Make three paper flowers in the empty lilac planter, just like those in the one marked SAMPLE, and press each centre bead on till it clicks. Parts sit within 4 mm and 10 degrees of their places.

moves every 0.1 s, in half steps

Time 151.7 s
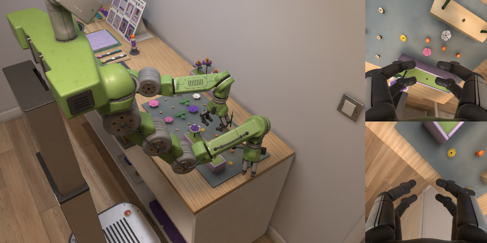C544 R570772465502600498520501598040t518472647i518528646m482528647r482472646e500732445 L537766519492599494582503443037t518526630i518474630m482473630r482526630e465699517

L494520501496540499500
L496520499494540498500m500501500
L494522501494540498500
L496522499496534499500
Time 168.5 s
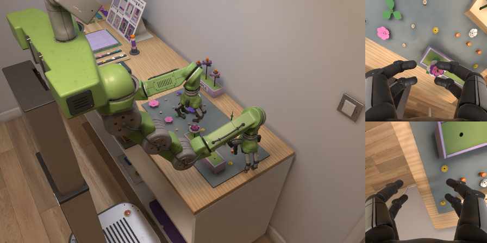C544 R567769475502600500468501595085t518447647i518547646m482548647r482452647e499732449 L510758526500600499591499459035t518525630i518475630m482475630r482525631e435710516

R485488531500462500500t500508500i500488492m500488493r500511493 L484502560500480500500
R485492531500460500500t500508500i500487485m500488486r500512486 L483500561500480500500
R481496533500460500500t500508496i500488488m500489487r500512487 L481500560502480501500
R480502530500460500500t500509492i500490492m500490491r500511491 L481498560502480501500
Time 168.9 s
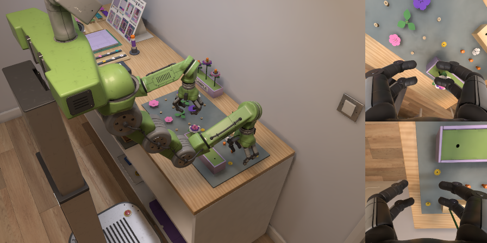C544 R565769481502600500443501582057t518458644i518530632m482531632r482469632e499732452 L507758538500600499596500473035t518525630i518475630m482475630r482525631e434711521

R479508529500462500500t500509489i500490498m500490497r500510497 L481498560502482501500
R480514525500466500500t500512488i500494499m500494499r500506499 L481500560501482498500
R479520522502474501500t500510492i500496500m500495500r500505500 L479506559501480498500
R481524519503484500500t500508496i500498500 L480514555500480500500
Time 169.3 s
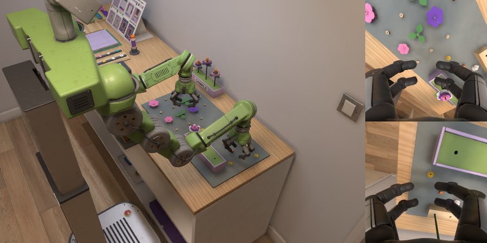C544 R562772486502600501426501567036t518471631i518523630m482523631r482477631e496733453 L503759551501600499599499486035t518525630i518475630m482475630r482525631e432711525

R485526514t500506499 L482524549500480500500
R489528509t500505500 L485536541502480501500
R494532505500500500500t500504500 L489542536502480501500
R496532502 L489544532501482498500
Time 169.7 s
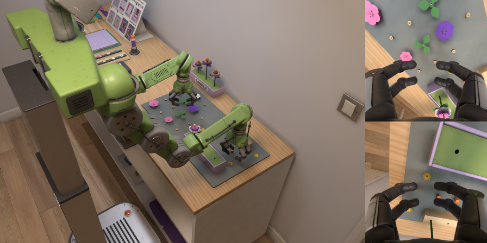C544 R560779488502600501425501566028t518478631i518522631m482522631r482478631e494734453 L501767559500600499600500500035t518525630i518475630m482475630r482525631e432715528

R497528500 L489544529501484498500
R496524499 L489538522501488498500
R497518500 L491526516
R498510499 L493516510500498500500
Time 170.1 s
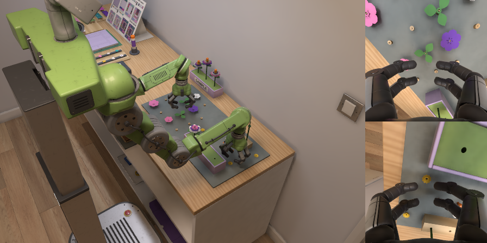C544 R560784488502600501425501566028t518478631i518522631m482522631r482478631e493735453 L499774564501600499600499507035t518525630i518475630m482475630r482525631e431719529

R498502499
hold
hold
hold
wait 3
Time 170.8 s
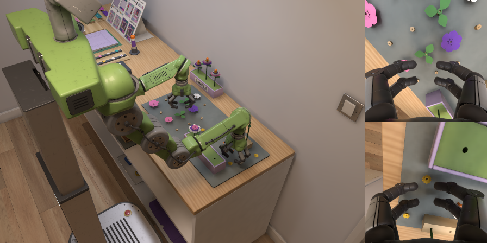C544 R560784488502600501425501566028t518478631i518522631m482522631r482478631e493735453 L499774564500600499600500507035t518525630i518475630m482475630r482525631e431719530

R496506499
R494514501
R494520498
R496522499
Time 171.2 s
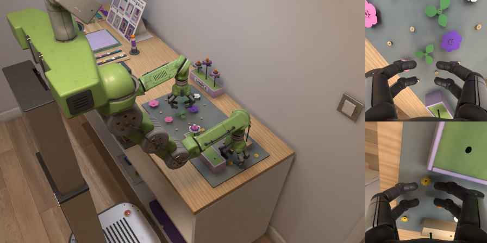C544 R560787488502600501425501566028t518478631i518522631m482522631r482478631e492735453 L499774564500600499600500507035t518525630i518475630m482475630r482525631e431719530

R497520498
R497516500
R498512499
R498508499
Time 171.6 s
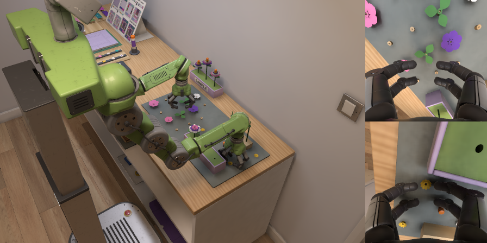C544 R559791488502600501425501566028t518478631i518522631m482522631r482478631e492736453 L499774564500600499600500507035t518525630i518475630m482475630r482525631e431719530

hold
hold
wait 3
Rt500505500i500495500m500494500r500505500
Rt500510500m500490500
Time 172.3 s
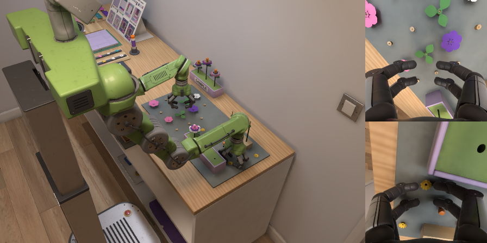C544 R560791488502600501425501566023t518481631i518520631m482520631r482480631e492736452 L499774564500600499600500507035t518525630i518475630m482475630r482525631e431719530

Ri500495500m500495500r500505500
Rt500502500i500495500m500495500r500505500
Rt500496500i500499500m500497500r500505500
Rt500498499i500498499m500498499r500502499
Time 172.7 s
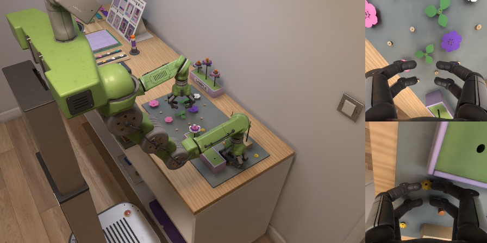C544 R559791488502600501425501566016t518484631i518516631m482513631r482486631e492736452 L499774564500600499600500507035t518525630i518475630m482475630r482525631e431719530

Rt500501498i500496498m500497498r500502498
Rt500503499r500502499
Rt500502501i500499501m500500501r500501501
Rt500501500i500498500m500499500r500501500
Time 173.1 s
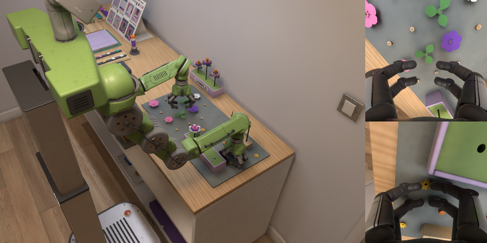C544 R560791488502600501425501566014t518485631i518515631m482512630r482488630e492736452 L499774564500600499600500507035t518525630i518475630m482475630r482525631e431719530

Rt500501499i500497499r500501499
Ri500497498m500498499
hold
hold
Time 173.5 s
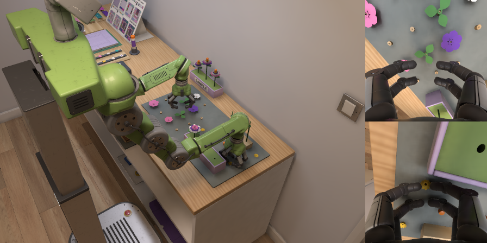C544 R559791488502600501425501566014t518485630i518514630m482510629r482488629e492736452 L499774564500600499600500507035t518525630i518475630m482475630r482525631e431719530

R498496499
R498492499
R497488500
R497488500
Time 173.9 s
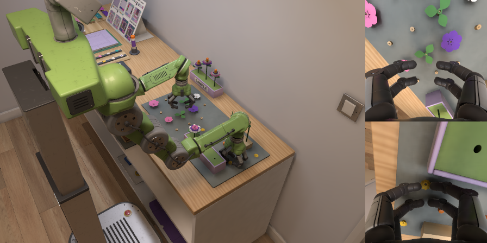C544 R559790488502600501425501566014t518485630i518514630m482510629r482488629e492736452 L499774564500600499600500507035t518525630i518475630m482475630r482525631e431719530

R497490500
hold
hold
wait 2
R498488499
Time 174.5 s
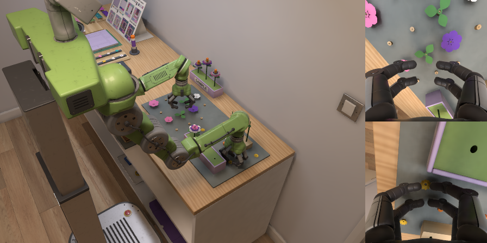C544 R559789488502600501425501566014t518485630i518514630m482510629r482488629e492736453 L499774564500600499600500507035t518525630i518475630m482475630r482525631e431719530

R498476499
R498458499
R497448500
R490438507500502500500
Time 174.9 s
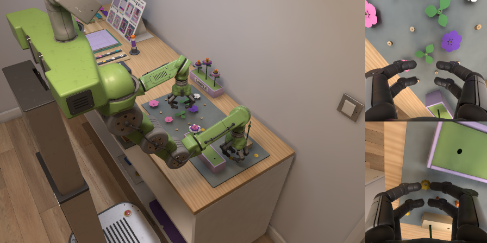C544 R559780489502600502425501566014t518485630i518514630m482510629r482488629e492735453 L499774564500600499600500507035t518525630i518475630m482475630r482525631e431719530

R482436514499504502500
R470440525499508502500
R460450531500512500500
R459464529500512500500
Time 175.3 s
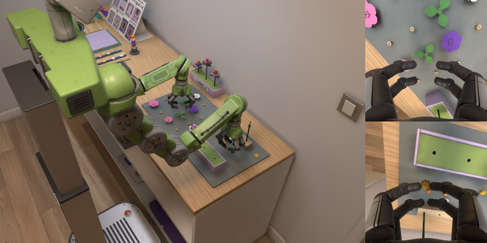C544 R553769494503600502430501571014t518485630i518514630m482510629r482488629e492735455 L499774564500600499600500507035t518525630i518475630m482475630r482525631e431719530

R465474524499510502500
R469478519499510502500
R466476520499510502500
R457468525500512500500
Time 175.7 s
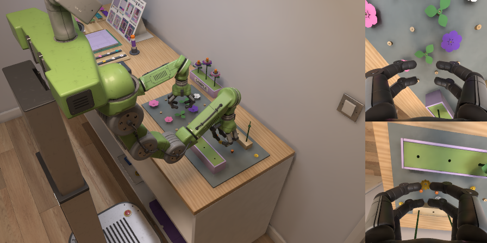C544 R546765498502600500435501576014t518485630i518514630m482510629r482488629e489732457 L499774564500600499600500507035t518525630i518475630m482475630r482525631e431719530

R449462532500514500500t500503499m500499500r500502500
R444462536502516501500
R447466538502516501500
R448472541500516500500
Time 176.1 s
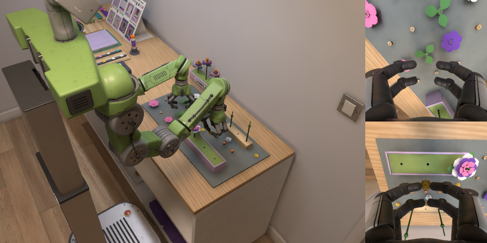C544 R535758506503600500444501583013t518485630i518515630m482509629r482490629e483725458 L499774564500600499600500507035t518525630i518475630m482475630r482525631e431719530

R445480542500516500500
R442490542500516500500
R443496540502514501500
R447500538502510501500
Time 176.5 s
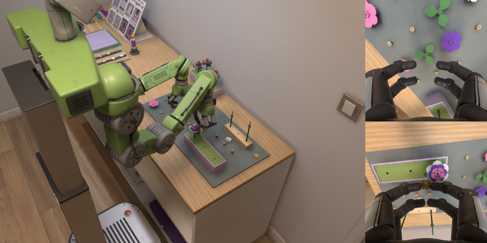C544 R524756514503600500453501588013t518485630i518515630m482509629r482490629e478723461 L499774564500600499600500507035t518525630i518475630m482475630r482525631e431719530

R458504531502506501500
R474514518500504500500
R488518506
hold
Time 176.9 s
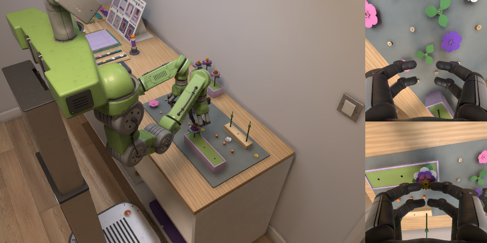C544 R519759518503600500455501589013t518485630i518515630m482509629r482490629e476725462 L499774564500600499600500507035t518525630i518475630m482475630r482525631e431719530

hold
hold
hold
hold
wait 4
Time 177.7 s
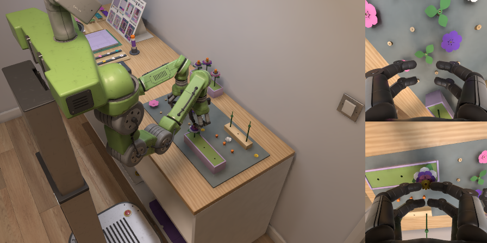C544 R519759518503600500455501589013t518485630i518515630m482509629r482490629e476726462 L499774564500600499600500507035t518525630i518475630m482475630r482525631e431719530

R500500497
hold
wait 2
R497498498
R495500496
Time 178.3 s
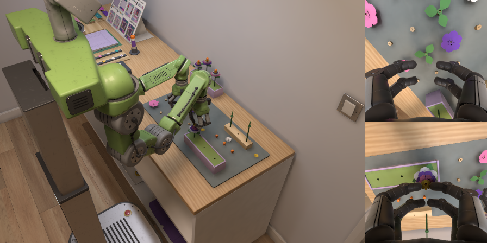C544 R519759518503600500455501589013t518485630i518515630m482509629r482490629e476726462 L499774564500600499600500507035t518525630i518475630m482475630r482525631e431719530

R497502498
R498504499
R498504499
R498502499
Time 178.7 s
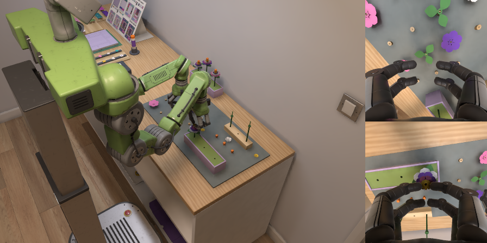C544 R519760518503600500455501589013t518485630i518515630m482509629r482490629e476726462 L499774564500600499600500507035t518525630i518475630m482475630r482525631e431719530

hold
R498500499
hold
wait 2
R500500497
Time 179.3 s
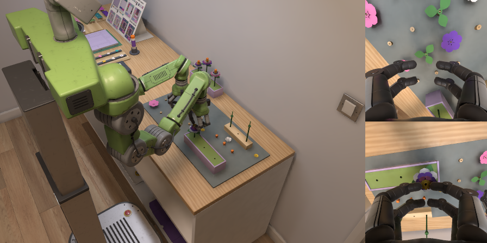C544 R519761518503600500455501589013t518485630i518515630m482509629r482490629e476727462 L499774564500600499600500507035t518525630i518475630m482475630r482525631e431719530

R500504497
R498506499
R497506498
R497504498e500498497
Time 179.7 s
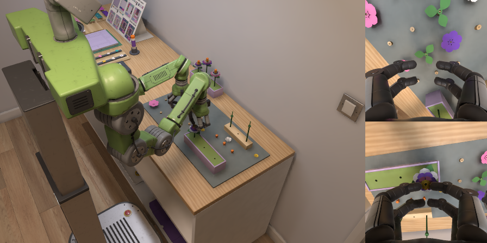C544 R519762518503600500455501589013t518485630i518515630m482509629r482490629e476728462 L499774564500600499600500507035t518525630i518475630m482475630r482525631e431719530

Rt500502499i500498500
Rt500501500i500499500
Rt500499500i500501500m500501500r500499500 L498500499
Rt500498500m500502500r500498500
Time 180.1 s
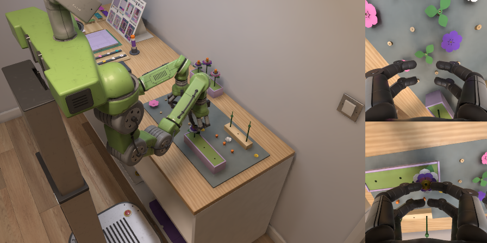C544 R519762518503600500455501589014t518485631i518515630m482509629r482490629e475727461 L499774564500600499600500507035t518525630i518475630m482475630r482525631e431719530

Rt500497500i500502500m500503500r500497500
Rt500494500i500507500m500509501r500491501
Ri500506500m500510501r500491501
Ri500503500r500493501
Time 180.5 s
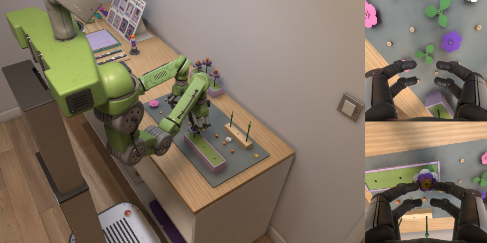C544 R519762518503600500455501589025t518480631i518520630m482517630r482483630e475727461 L499774564500600499600500507035t518525630i518475630m482475630r482525631e431719530

Ri500501500
hold
hold
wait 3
R498492499
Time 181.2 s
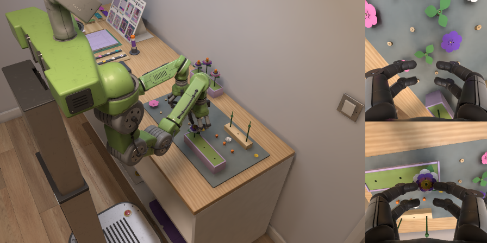C544 R519762518503600500455501589027t518479631i518521630m482521630r482480630e475727461 L499774564500600499600500507035t518525630i518475630m482475630r482525631e431719530

R500484497500502500500
R502476497500510500500
R506472495500522500500
R518480489500532500500
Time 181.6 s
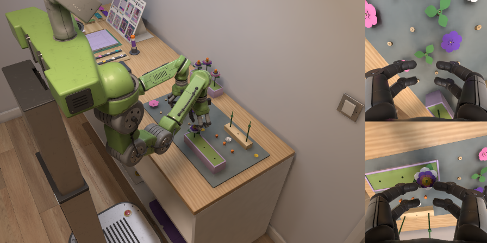C544 R520758517503600500462501592027t518479631i518521630m482521630r482480630e476725462 L499774564500600499600500507035t518525630i518475630m482475630r482525631e431719530

R531492481500538500500
R540502479500540500500
R540504479500540500500
R540506479500538500500
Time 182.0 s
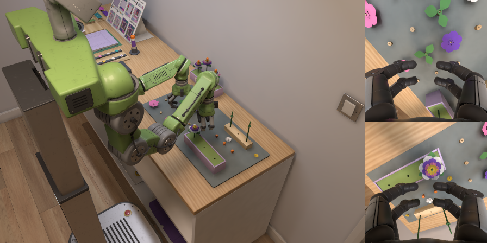C544 R527758514502600499488501599027t518479631i518521630m482521630r482480630e480725462 L499774564500600499600500507035t518525630i518475630m482475630r482525631e431719530

R538506478500538500500
R537506480501540498500
R536504477501540498500
R536504477501540498500
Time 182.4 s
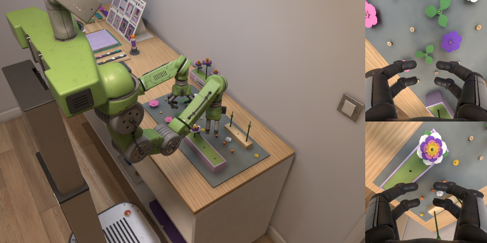C544 R535759510502600499517501599027t518479631i518521630m482521630r482480630e484726461 L499774564500600499600500507035t518525630i518475630m482475630r482525631e431719530

R536504477500538500500
R536504477500538500500
R538504478498540499500
R538504478498540499500
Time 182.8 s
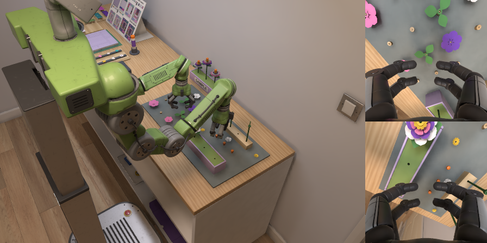C544 R542761506501600498543501590027t518479631i518521630m482521630r482480630e488727461 L499774564500600499600500507035t518525630i518475630m482475630r482525631e431719530

R537504480500540500500
R536508481501538498500
R536512481501538498500
R533520482500538497500
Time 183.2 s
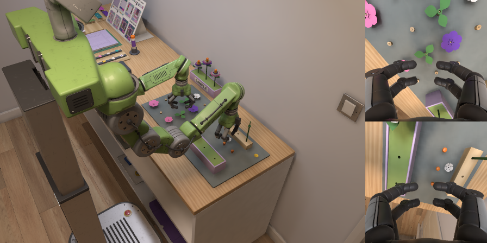C544 R550763503501600498567501575027t518479631i518521630m482521630r482480630e493728460 L499774564500600499600500507035t518525630i518475630m482475630r482525631e431719530

R530524482500540500500
R525528486500540500500
R521530488501538498500
R518536489501536498500
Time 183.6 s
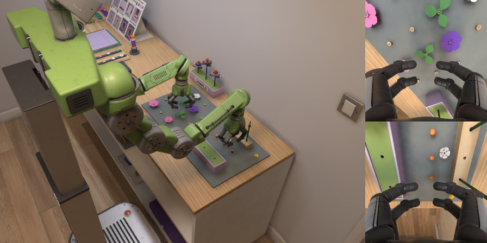C544 R556769500500600497585502553027t518479631i518521630m482521630r482480630e496729459 L499774564500600499600500507035t518525630i518475630m482475630r482525631e431719530

R515538489501532498500
R513540492500520497500
R511540495
R508538499
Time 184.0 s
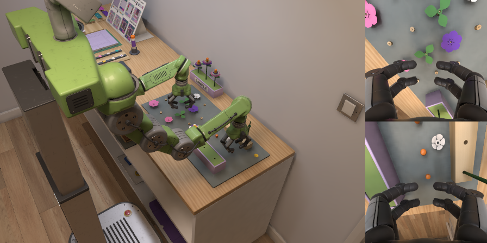C544 R560778499500600497592501540027t518479631i518521630m482521630r482480630e497729459 L499774564500600499600500507035t518525630i518475630m482475630r482525631e431719530

R504534501
R502526501
R498518499
R498508499
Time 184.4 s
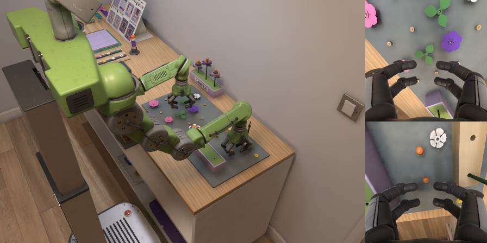C544 R561784500500600497592501540027t518479631i518521630m482521630r482480630e497729459 L499774564500600499600500507035t518525630i518475630m482475630r482525631e431719530

R498502499500500500500
hold
hold
hold
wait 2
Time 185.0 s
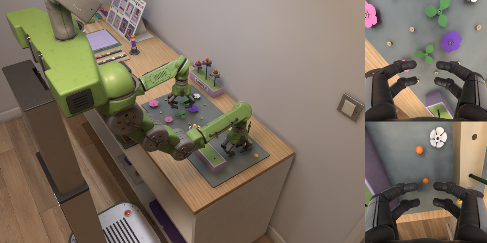C544 R561784500500600497592501540027t518479631i518521630m482521630r482480630e497729459 L499774564500600499600500507035t518525630i518475630m482475630r482525631e431719530

R498504499
R497512500
R497520500
R497524498
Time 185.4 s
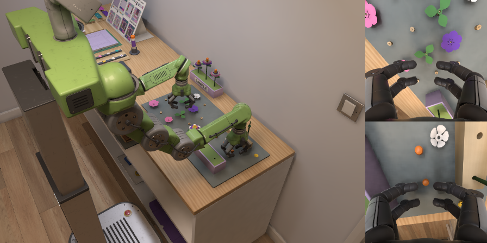C544 R561787500500600497592501540027t518479631i518521630m482521630r482480630e497729459 L499774564500600499600500507035t518525630i518475630m482475630r482525631e431719530

R498522496
R498516499
R497510500
R497506500
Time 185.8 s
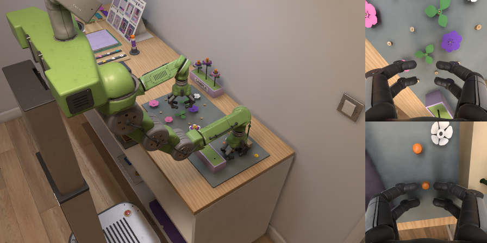C544 R561791500500600497592501540027t518479631i518521630m482521630r482480630e497730458 L499774564500600499600500507035t518525630i518475630m482475630r482525631e431719530

R497504500
hold
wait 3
Rt500507500i500495500m500496500r500504500
hold
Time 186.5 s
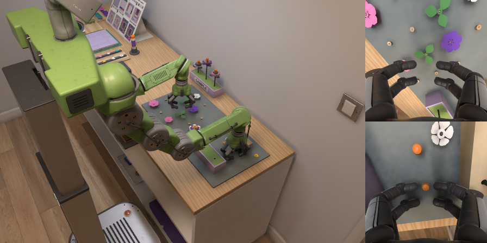C544 R561791500500600497592501540024t518480631i518520630m482520630r482480630e497730459 L499774564500600499600500507035t518525630i518475630m482475630r482525631e431719530

Ri500495500m500496500r500504500
Rt500503500i500495500m500496500r500504500
Rm500496500r500504500
Rt500498500i500499500m500499500r500501500
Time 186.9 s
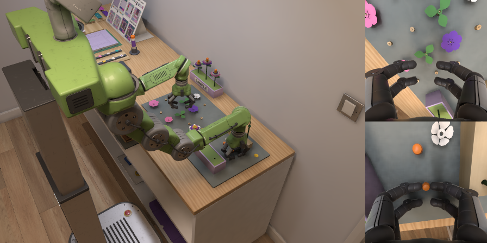C544 R561791500500600497592501540013t518486631i518514631m482515630r482486630e496730459 L499774564500600499600500507035t518525630i518475630m482475630r482525631e431719530

Rt500499499i500498499m500498499r500501499
Rm500499499r500501499
Rt500502499i500496498m500497499r500503499
Ri500497499
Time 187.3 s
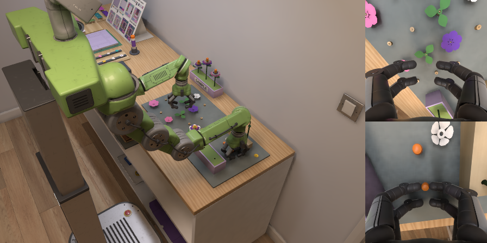C544 R561791500500600497592501540012t518485630i518513630m482513629r482487629e496730459 L499774564500600499600500507035t518525630i518475630m482475630r482525631e431719530

hold
Rt500502499
Rt500503499
R498496499i500497499
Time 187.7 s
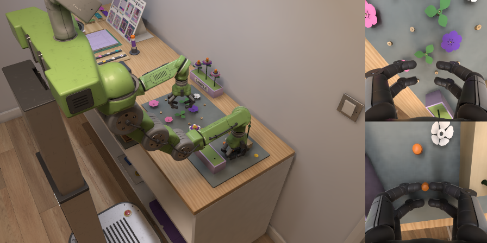C544 R561791500500600497592501540012t518485630i518513630m482511629r482489629e496730459 L499774564500600499600500507035t518525630i518475630m482475630r482525631e431719530

R498494499m500499500r500501500
R498490499
R498488499
R497490500
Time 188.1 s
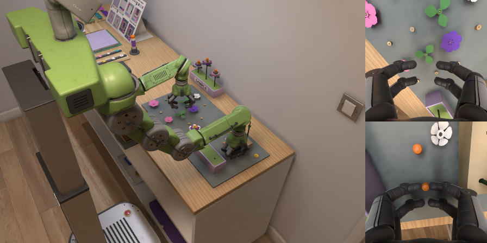C544 R561790500500600497592501540011t518486630i518513630m482510629r482490629e497730458 L499774564500600499600500507035t518525630i518475630m482475630r482525631e431719530

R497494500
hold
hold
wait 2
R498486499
